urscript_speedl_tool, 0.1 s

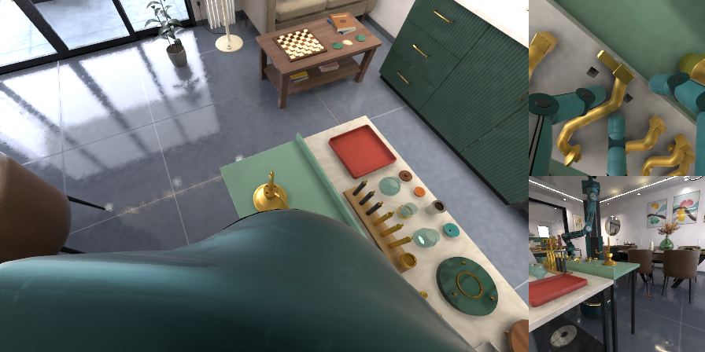R 309 897 11, 5 100 1, 56 -2 -83, 42, tips 0 -22 152, 38 22 152, -19 11 152. Base. Camera 1700, 0 89 46, 100 0 0

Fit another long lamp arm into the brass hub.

speedl(in_tool([0.000, 0.000, 0.000, 0.00, 0.00, 0.00]), a=5)
rq_move(188)
set_thumb([0.000, 0.015, 0.000])
set_index([0.000, 0.000, 0.000])
set_middle([0.009, -0.003, 0.001])
set_base([0.000, 0.000, 0.00])
